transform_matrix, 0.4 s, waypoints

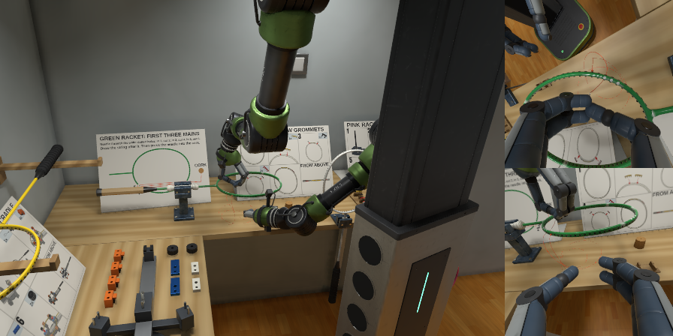R 407 79 882, 89 -24 -39, -28 -96 -5, 29, tips 0 -24 145, 12 22 146, -12 22 146. L 549 93 916, -20 -17 -96, 73 62 -27, 0, tips 0 4 129, 12 -5 130, -12 -5 131. Base. Camera -555 660 1561, 79 -45 -42, -49 -87 3
right matrix: 0.363 -0.283 0.888 0.407 -0.153 -0.958 -0.243 0.079 0.919 -0.047 -0.391 0.882; gripper: 0.029; thumb: 0.000 -0.024 0.145; index: 0.012 0.022 0.146; middle: -0.012 0.022 0.146
left matrix: -0.647 0.734 -0.205 0.549 0.762 0.625 -0.170 0.093 0.003 -0.266 -0.964 0.916; gripper: 0.000; thumb: 0.000 0.004 0.129; index: 0.012 -0.005 0.130; middle: -0.012 -0.005 0.131
base: 0.000 0.000 0.000

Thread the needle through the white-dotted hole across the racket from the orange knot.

right matrix: 0.363 -0.283 0.888 0.406 -0.153 -0.958 -0.243 0.079 0.919 -0.047 -0.391 0.882; thumb: 0.000 -0.024 0.146; index: 0.012 0.022 0.147; middle: -0.012 0.022 0.147
left matrix: -0.963 0.256 -0.083 0.554 0.269 0.921 -0.282 0.067 0.004 -0.294 -0.956 0.962; thumb: 0.000 0.001 0.128; index: 0.012 -0.004 0.129; middle: -0.012 -0.002 0.129
